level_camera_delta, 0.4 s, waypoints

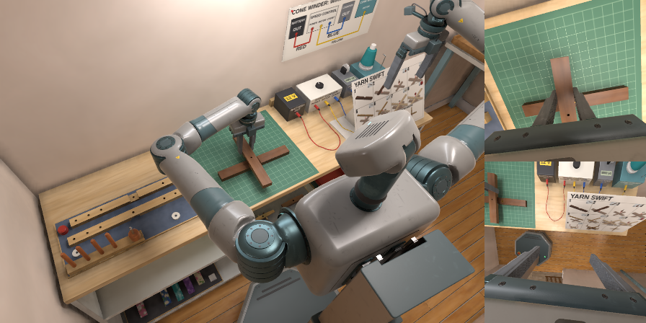R 552 684 869, 0 100 0, 91 0 43, 128. L 40 1041 853, 0 100 -1, 91 1 43, 39. Base. Camera 1101, 2 80 60, 100 -3 0

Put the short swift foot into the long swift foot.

R500500499500500500500 L514510512501495499490 B500500500
